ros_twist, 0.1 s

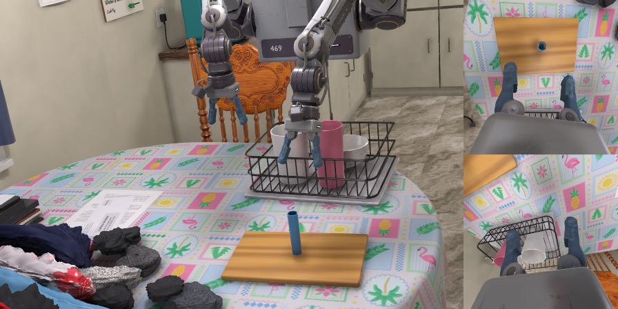R 384 -119 270, 0 0 -100, 0 -100 0, 72. L 502 106 217, 40 -6 -91, -15 -99 0, 72. Base. Camera 1642 534 718, -83 -43 -36, -41 90 -14

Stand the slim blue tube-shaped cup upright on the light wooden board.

finished: true
